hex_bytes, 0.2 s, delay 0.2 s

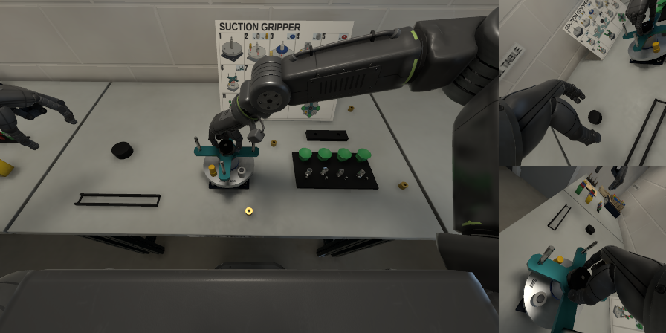R -57 367 296, 3 100 0, -97 3 24, 26, tips 14 14 104, 12 67 105, 5 37 54, -8 34 48, -18 34 43. L -398 271 258, 0 100 0, -42 0 -91, 64, tips 12 -1 105, 20 -78 105, 5 -78 105, -9 -34 56, -18 -33 50. Base. Head 0 57. Camera 493, 0 84 54, 100 0 0

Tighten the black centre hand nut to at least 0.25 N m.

8098098087EE8044B2A8B7F37F98008007EC80080080A8368078098207FF7F38287FE7FB80280080080032E800800800800800800800800800800800800800800800800800800800800
